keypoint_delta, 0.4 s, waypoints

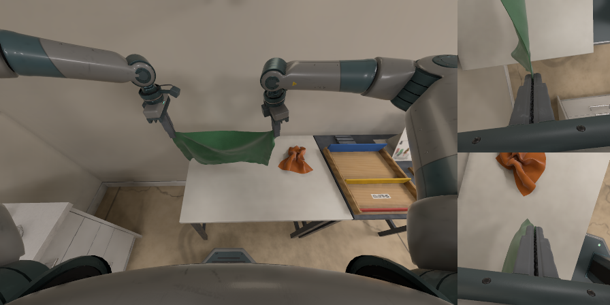R 201 462 461, 27 96 5, 16 0 -99, 2. L -236 461 453, 7 100 0, 2 0 -100, 2. Base. Head 0 52. Camera 826, 0 79 61, 100 0 0

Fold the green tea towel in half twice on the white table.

R497501502501500495499500504 L497501502501501503501501494 B452521501 E500500
